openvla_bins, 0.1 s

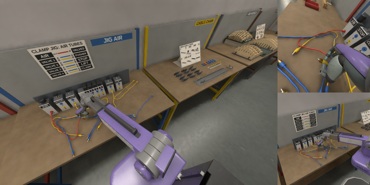R -458 219 851, 16 81 57, -99 11 13, 0, tips 16 36 104, 19 58 103, 7 32 70, -8 29 64, -17 31 56. Base. Camera 838, 0 -68 -73

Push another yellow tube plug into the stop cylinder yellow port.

128 128 128 128 132 132 0 128 128 128 128 128 128 128 128 128 128 128 128 128 128 128 128 128 128
